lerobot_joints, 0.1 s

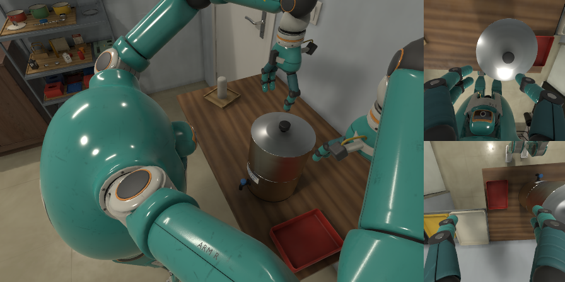R joints 116 90 -71 102 116 -109 -46, 400 -331 384, 0 0 -100, 0 100 0, 126, tips 0 -75 146, 12 74 147, -12 74 147. L joints 135 35 -86 77 -55 93 -19, 431 -40 374, 0 0 -100, 0 -100 0, 75, tips 0 46 146, 12 -45 147, -12 -45 147. Torso joints 468. Base. Camera 86 -473 770, 22 64 -74, 93 -36 -3
{"right_j1.pos": 115.5, "right_j2.pos": 89.7, "right_j3.pos": -71.1, "right_j4.pos": 102.5, "right_j5.pos": 116.4, "right_j6.pos": -109.2, "right_j7.pos": -46.4, "right_grip.pos": 100, "right_thumb_x.pos": 0.0, "right_thumb_y.pos": -74.9, "right_thumb_z.pos": 145.6, "right_index_x.pos": 11.5, "right_index_y.pos": 73.6, "right_index_z.pos": 146.7, "right_middle_x.pos": -11.5, "right_middle_y.pos": 73.6, "right_middle_z.pos": 146.7, "left_j1.pos": 134.5, "left_j2.pos": 34.7, "left_j3.pos": -86.1, "left_j4.pos": 77.4, "left_j5.pos": -55.1, "left_j6.pos": 93.2, "left_j7.pos": -19.2, "left_grip.pos": 59, "left_thumb_x.pos": 0.0, "left_thumb_y.pos": 46.3, "left_thumb_z.pos": 145.8, "left_index_x.pos": 11.5, "left_index_y.pos": -45.3, "left_index_z.pos": 146.5, "left_middle_x.pos": -11.5, "left_middle_y.pos": -45.3, "left_middle_z.pos": 146.5, "t1.pos": 467.8, "forward.pos": 0.0, "left.pos": 0.0, "turn_left.pos": 0.0}

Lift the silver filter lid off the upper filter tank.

{"right_j1.pos": 115.7, "right_j2.pos": 90.1, "right_j3.pos": -71.0, "right_j4.pos": 103.2, "right_j5.pos": 116.7, "right_j6.pos": -109.2, "right_j7.pos": -46.1, "right_grip.pos": 100, "right_thumb_x.pos": 0.0, "right_thumb_y.pos": -74.9, "right_thumb_z.pos": 145.6, "right_index_x.pos": 11.5, "right_index_y.pos": 73.6, "right_index_z.pos": 146.8, "right_middle_x.pos": -11.5, "right_middle_y.pos": 73.6, "right_middle_z.pos": 146.8, "left_j1.pos": 134.7, "left_j2.pos": 35.0, "left_j3.pos": -86.0, "left_j4.pos": 78.2, "left_j5.pos": -55.1, "left_j6.pos": 93.1, "left_j7.pos": -18.7, "left_grip.pos": 60, "left_thumb_x.pos": 0.0, "left_thumb_y.pos": 46.4, "left_thumb_z.pos": 145.7, "left_index_x.pos": 11.5, "left_index_y.pos": -45.9, "left_index_z.pos": 146.9, "left_middle_x.pos": -11.5, "left_middle_y.pos": -45.9, "left_middle_z.pos": 146.9, "t1.pos": 467.9, "forward.pos": 19.3, "left.pos": -4.1, "turn_left.pos": 1.1}
